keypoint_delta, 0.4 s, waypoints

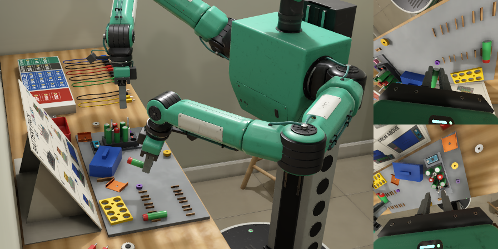R -175 760 1583, 4 98 -18, -12 18 98, 27. L -81 824 1325, -22 96 19, -21 15 -97, 17. Camera 1767, 1 46 89, 100 -3 0

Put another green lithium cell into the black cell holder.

R496496515517474452512495445 L483498533482483555486487517
